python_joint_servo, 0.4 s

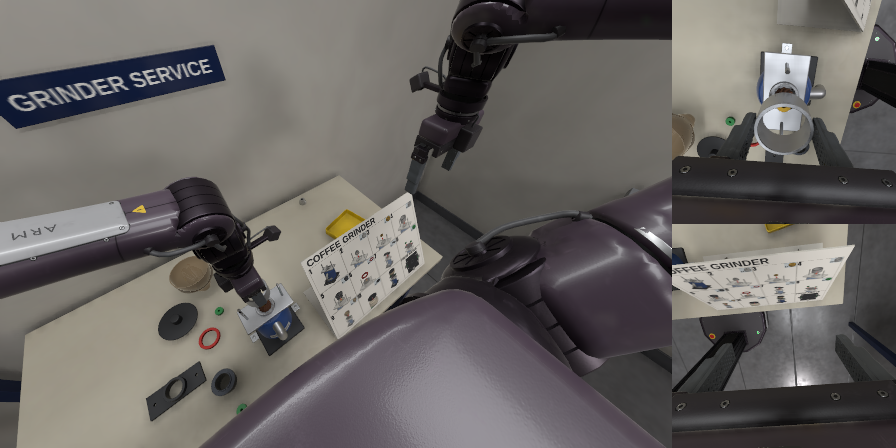R joints 28 141 -16 126 -77 47 112, 283 -427 464, 0 0 -100, 0 -100 0, 110. L joints 106 7 -109 102 -71 12 -86, 399 -32 248, 0 0 -100, -100 0 0, 59. Torso joints 805. Base. Camera 114 -50 751, 50 -39 -77, -62 -79 0
right.servo_j([0.493, 2.452, -0.275, 2.201, -1.340, 0.815, 1.950])
right.gripper.move(0.110)
left.servo_j([1.844, 0.120, -1.896, 1.772, -1.231, 0.201, -1.494])
left.gripper.move(0.059)
torso.move(0.805)
base.move(0.000, 0.000, 0.000)

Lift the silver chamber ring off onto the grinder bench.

left.servo_j([1.849, 0.121, -1.891, 1.773, -1.237, 0.210, -1.495])
left.gripper.move(0.049)
